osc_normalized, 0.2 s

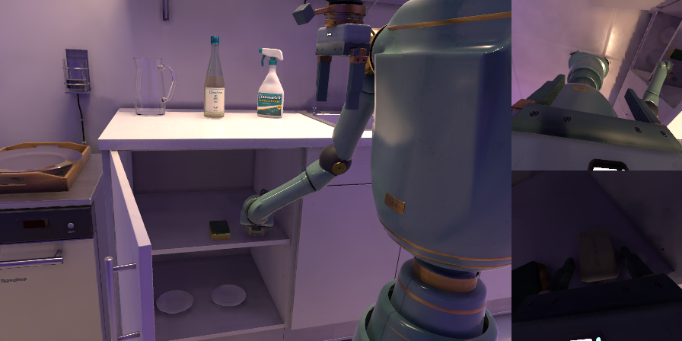R 254 -606 551, -22 -73 -64, -96 29 0, 84. L 283 -42 1073, 0 0 -100, 0 -100 0, 110. Camera 592 561 1132, -26 -92 -29, -97 25 5

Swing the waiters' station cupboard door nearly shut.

[0.039, 0.095, 0.138, 0.002, 0.000, 0.014, -0.52, 0.000, 0.000, 0.000, 0.000, 0.000, 0.000, -1.00]
